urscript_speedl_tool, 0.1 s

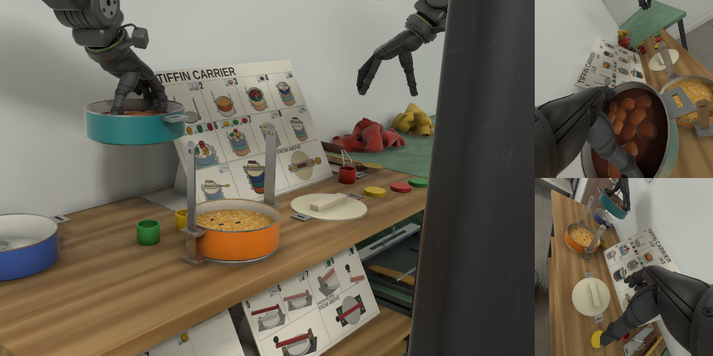R 241 171 1157, 0 100 0, -100 0 2, 81, tips 13 -10 103, 18 89 104, 3 89 105, -11 90 102, -24 88 86. L -196 195 931, 3 100 -2, -33 0 -94, 81, tips 5 24 93, 18 -110 91, 3 -111 91, -10 -111 88, -26 -105 69. Base. Camera 414, 1 29 96, 100 -3 0

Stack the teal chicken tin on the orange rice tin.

speedl(in_tool([0.000, 0.000, 0.000, 0.00, 0.00, 0.00]), a=5) # right
rq_move(0) # right
set_thumb([0.000, 0.000, 0.000]) # right
set_index([0.000, 0.000, 0.000]) # right
set_middle([0.000, 0.000, 0.000]) # right
set_ring([0.000, 0.000, 0.000]) # right
set_little([0.000, 0.000, 0.000]) # right
speedl(in_tool([0.037, -0.009, -0.022, -0.02, 0.00, 0.58]), a=5) # left
rq_move(0) # left
set_thumb([0.000, 0.000, 0.000]) # left
set_index([0.000, 0.000, 0.000]) # left
set_middle([0.000, 0.000, 0.000]) # left
set_ring([0.000, 0.000, 0.000]) # left
set_little([0.000, 0.000, 0.000]) # left
set_base([0.000, 0.000, 0.00])
